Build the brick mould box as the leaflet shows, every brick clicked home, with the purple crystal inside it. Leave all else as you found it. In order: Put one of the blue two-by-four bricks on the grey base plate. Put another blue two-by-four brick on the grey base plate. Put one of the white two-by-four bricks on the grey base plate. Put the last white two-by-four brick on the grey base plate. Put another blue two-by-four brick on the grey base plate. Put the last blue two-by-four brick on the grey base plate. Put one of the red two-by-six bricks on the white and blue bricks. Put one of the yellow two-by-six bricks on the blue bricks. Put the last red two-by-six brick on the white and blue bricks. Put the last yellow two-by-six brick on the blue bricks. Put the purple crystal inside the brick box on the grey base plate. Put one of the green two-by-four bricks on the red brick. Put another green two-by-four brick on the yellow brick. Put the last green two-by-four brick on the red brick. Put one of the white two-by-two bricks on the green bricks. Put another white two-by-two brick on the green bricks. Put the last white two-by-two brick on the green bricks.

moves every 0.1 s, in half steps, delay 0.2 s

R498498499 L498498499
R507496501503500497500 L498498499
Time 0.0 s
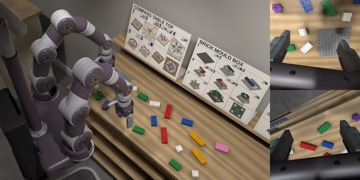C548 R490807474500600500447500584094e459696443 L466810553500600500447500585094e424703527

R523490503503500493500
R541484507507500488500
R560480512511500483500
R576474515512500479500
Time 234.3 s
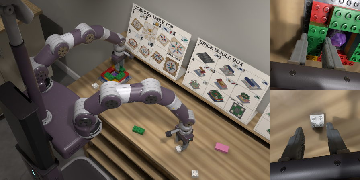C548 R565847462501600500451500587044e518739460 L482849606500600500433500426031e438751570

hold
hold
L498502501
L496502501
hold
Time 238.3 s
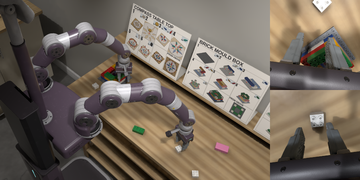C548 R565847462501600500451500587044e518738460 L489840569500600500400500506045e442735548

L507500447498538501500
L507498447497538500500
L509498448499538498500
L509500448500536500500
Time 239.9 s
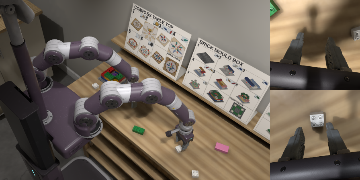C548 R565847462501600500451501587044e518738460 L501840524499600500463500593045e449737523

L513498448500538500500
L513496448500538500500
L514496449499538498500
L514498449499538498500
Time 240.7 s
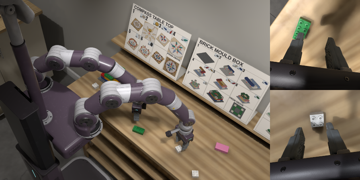C548 R565847462501600500451501587044e518738460 L508840502500600500520500598045e452743510

L501538479500520500500
L498542491500510500500
L498536497
L497528500
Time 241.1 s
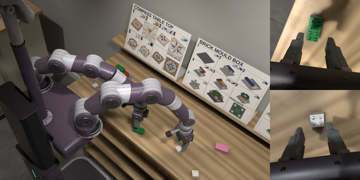C548 R565847462501600500451500587044e518738460 L510846494500600500540500591045e454749506

L496520501499500498500
L496512501
hold
hold
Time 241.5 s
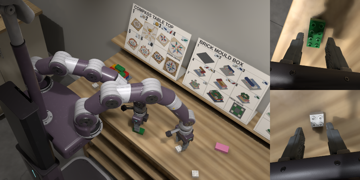C548 R565847462501600500451500587044e518738460 L510852493500600500542500591045e455755505

hold
L498512501
L498526501
L497530500500498500500
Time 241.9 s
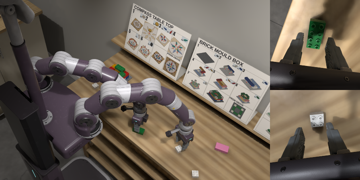C548 R565847462501600500451500587044e518738460 L511854493500600500542500591045e455756506

L497524500
L497514500
hold
hold
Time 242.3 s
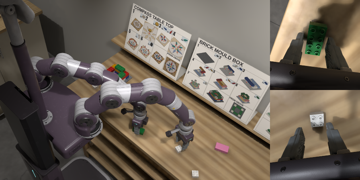C548 R565847462501600500451500587044e518738460 L511859493499600500541500591045e456760505

hold
hold
L496498501499500498460
L496498501499500498460
L497498500502500499469
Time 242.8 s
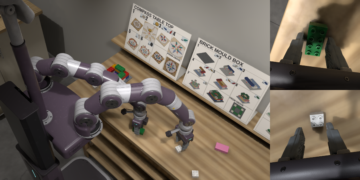C548 R565847462501600500451500587044e518738460 L511860493500600500541500591031e456760505

hold
L497498500500500500500
hold
hold
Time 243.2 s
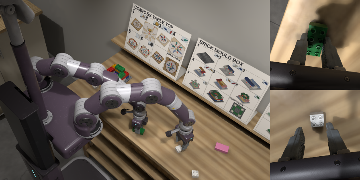C548 R565847462501600500451500587044e518738460 L511860493500600500541500591031e456760505

L498482501
L498464501
L500442500500498500500
L495430504500494500500
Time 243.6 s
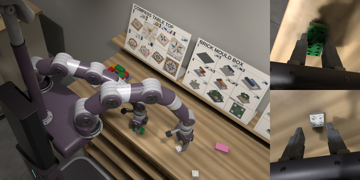C548 R565847462500600500451500587044e518738460 L511857494500600500541500591031e456759505

L485428524500484500500
L476438548501474502500
L464462572500470503500
L457484585500470503500
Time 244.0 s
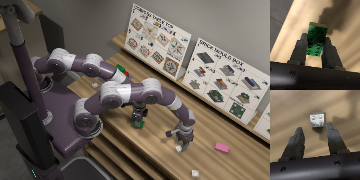C548 R565847462500600500451500587044e518738460 L509844497501600500533500594031e453748507

L455492589501470502500
L455492589501470502500
L455494589500470500500
L456496591501468502500
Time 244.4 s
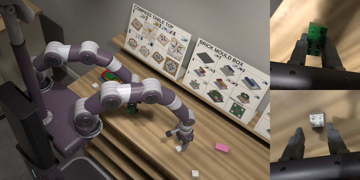C548 R565847463500600500451500587044e518738460 L501840514500600499512501599031e449737516

L456496591501468502500
L456494591501470502500
L455494592503470500500
L457492593503470500500
